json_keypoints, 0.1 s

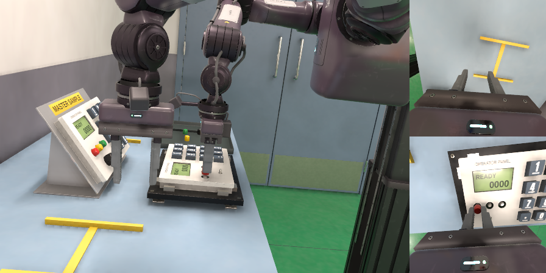R 362 118 85, 0 0 -100, 18 -98 0, 16. L 445 383 150, 0 0 -100, 97 26 0, 46. Base. Camera 263 893 378, 14 -95 -27, -98 -17 9
{"right": {"points": [362.1, 118.0, 205.1, 358.8, 135.8, 85.1, 365.2, 100.3, 85.1]}, "left": {"points": [444.8, 383.1, 269.9, 476.8, 391.7, 149.9, 412.7, 374.4, 150.0]}, "base": [0.0, 0.0, 0.000]}

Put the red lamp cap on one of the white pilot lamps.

{"right": {"points": [361.0, 118.9, 204.3, 360.0, 128.3, 84.3, 363.4, 108.6, 84.4]}, "left": {"points": [444.9, 383.2, 269.9, 476.8, 391.8, 149.8, 412.7, 374.5, 149.9]}, "base": [-0.1, -0.1, 0.000]}
